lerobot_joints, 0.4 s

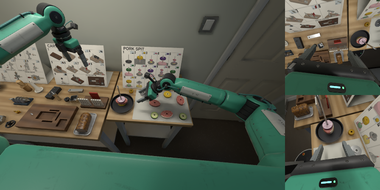R joints 63 31 -79 106 -100 49 -20, 530 55 97, 4 71 -71, 100 -6 0, 66. L joints 91 60 -77 94 91 -104 15, 600 403 282, 0 0 -100, -33 -94 0, 110. Torso joints 698. Base. Head 5 52. Camera 131 8 622, 62 5 -79, 8 -100 0
{"right_j1.pos": 62.6, "right_j2.pos": 30.9, "right_j3.pos": -79.2, "right_j4.pos": 105.6, "right_j5.pos": -99.7, "right_j6.pos": 49.3, "right_j7.pos": -19.8, "right_grip.pos": 60, "left_j1.pos": 90.9, "left_j2.pos": 60.0, "left_j3.pos": -77.1, "left_j4.pos": 93.9, "left_j5.pos": 91.4, "left_j6.pos": -103.7, "left_j7.pos": 14.7, "left_grip.pos": 100, "t1.pos": 697.6, "forward.pos": 0.0, "left.pos": 0.0, "turn_left.pos": 0.0, "pan.pos": 4.5, "tilt.pos": 51.6}

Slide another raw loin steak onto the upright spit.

{"right_j1.pos": 59.6, "right_j2.pos": 41.3, "right_j3.pos": -77.1, "right_j4.pos": 108.5, "right_j5.pos": -96.7, "right_j6.pos": 47.3, "right_j7.pos": -24.7, "right_grip.pos": 60, "left_j1.pos": 90.9, "left_j2.pos": 60.0, "left_j3.pos": -77.1, "left_j4.pos": 93.8, "left_j5.pos": 91.4, "left_j6.pos": -103.7, "left_j7.pos": 14.7, "left_grip.pos": 100, "t1.pos": 697.8, "forward.pos": 0.0, "left.pos": -0.1, "turn_left.pos": 0.0, "pan.pos": 4.5, "tilt.pos": 51.6}
